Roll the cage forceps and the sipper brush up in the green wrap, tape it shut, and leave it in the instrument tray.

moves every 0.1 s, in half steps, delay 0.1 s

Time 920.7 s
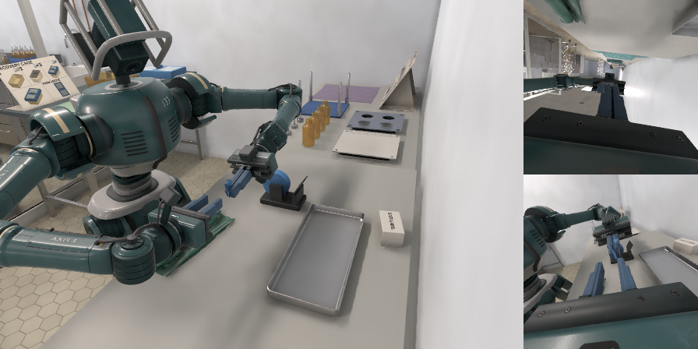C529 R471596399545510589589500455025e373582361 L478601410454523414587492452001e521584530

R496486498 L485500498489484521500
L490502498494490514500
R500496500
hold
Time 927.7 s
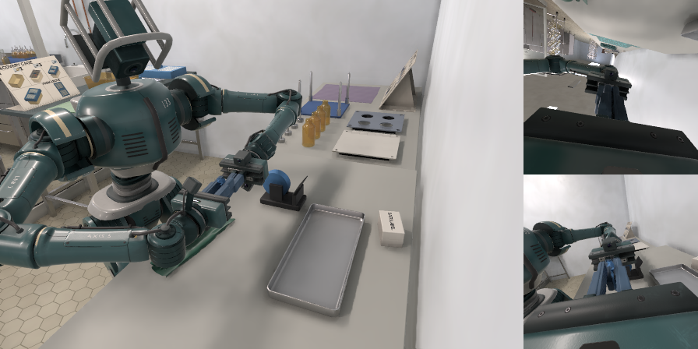C529 R478594415541494591591500459016e381587362 L475601409460512409591500459001e520587530

R495500491500500500508
R494500487
R494500487
R494500481
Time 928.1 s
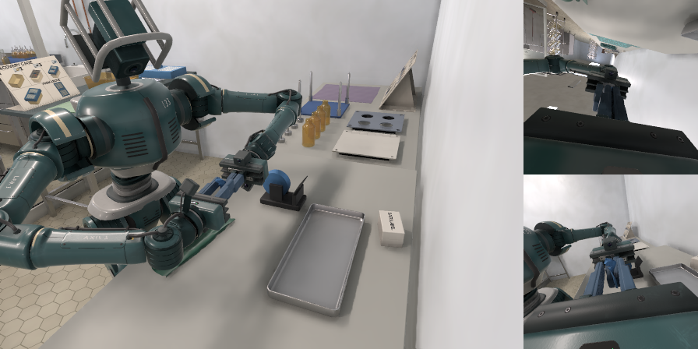C529 R476594413541494591591500459024e380587362 L475601409460512409591500459001e520587530

R491498476
R487496474
R487496474
R487498474
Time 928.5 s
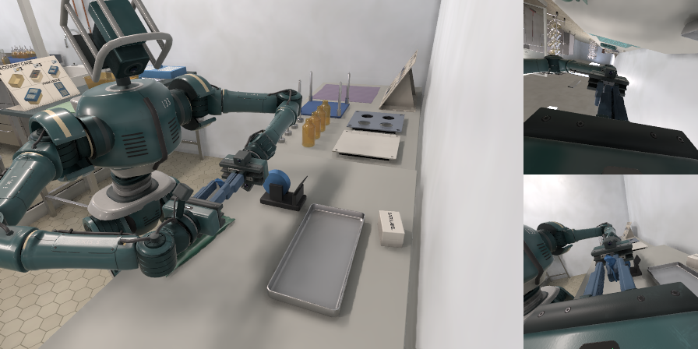C529 R474593408541494591591500459024e378587361 L475601409460512409591500459001e520587530

R489498473499500501500
R492492480488500505500e493476498
R496486490477500510500e494456497
R497484494471500513500e497448497
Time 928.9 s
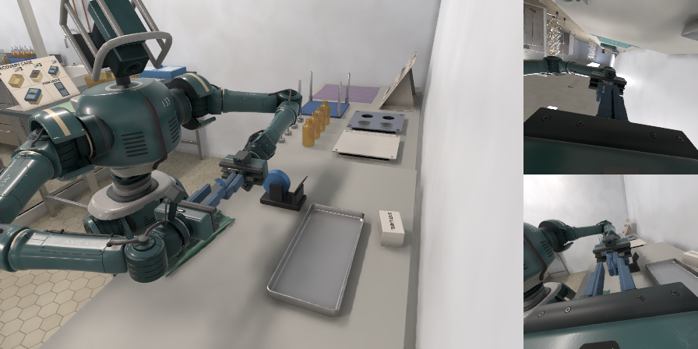C529 R473591404541506591591500459024e376582361 L475601409460512409591500459001e520587530

R497486494470500514500
R496484493470500514500
R495486494470500514500
R495486491470500514500
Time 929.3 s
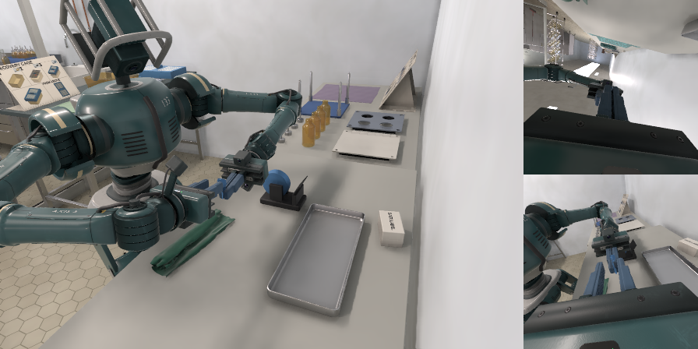C529 R472588402539530587591500459024e375573361 L475601409460512409591500459001e520587530

R495488491470500514500
R496486490468500513500
R498488491471500513500
R497490494481500509500
